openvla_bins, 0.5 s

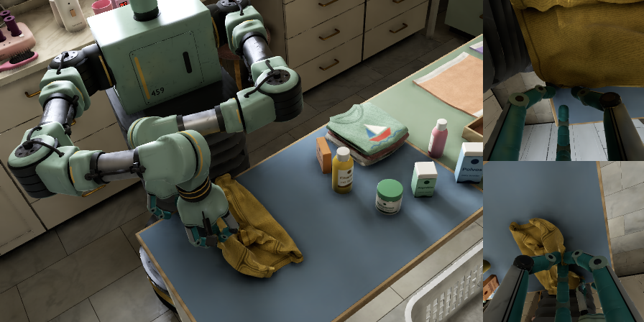R -51 150 938, 20 66 72, -95 -6 32, 2, tips 0 -11 144, 7 3 143, -7 3 143. L -155 116 1124, 12 70 70, 82 32 -47, 29, tips 0 23 147, 20 -11 146, -20 -11 146. Base. Camera 1704, -12 -71 -70

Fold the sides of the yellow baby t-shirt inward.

128 128 128 128 128 128 11 128 128 128 128 128 128 128 128 128 131 137 138 128 128 128 52 128 128 128 128 128 128 128 128 128 128 128 128
